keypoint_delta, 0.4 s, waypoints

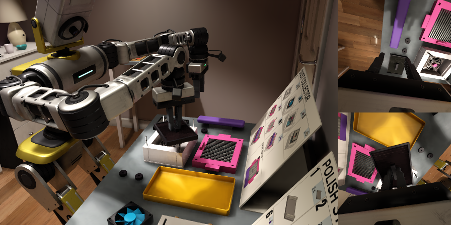R -5 397 753, 0 100 0, -94 0 -34, 11. L 94 404 1034, 1 100 0, -35 0 -94, 55. Base. Camera 1351, -2 43 90, 100 6 0

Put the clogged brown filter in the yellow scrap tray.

R524516430490499508513499489 L500500500 B500500500
